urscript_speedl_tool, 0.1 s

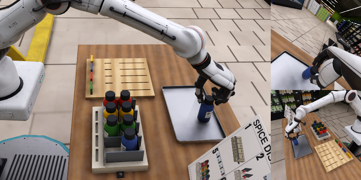R 319 691 777, 0 100 0, 100 0 9, 40, tips 21 36 177, 34 97 178, 9 97 178, -14 57 94, -30 55 84. Base. Camera 1644, 4 65 76, 100 -6 0

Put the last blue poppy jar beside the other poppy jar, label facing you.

speedl(in_tool([0.000, 0.000, 0.000, 0.00, 0.00, 0.00]), a=5)
rq_move(197)
set_thumb([0.001, 0.024, 0.000])
set_index([0.000, -0.020, 0.000])
set_middle([0.000, -0.025, 0.000])
set_ring([0.000, 0.000, 0.000])
set_little([0.000, 0.000, 0.000])
set_base([0.000, 0.000, 0.00])
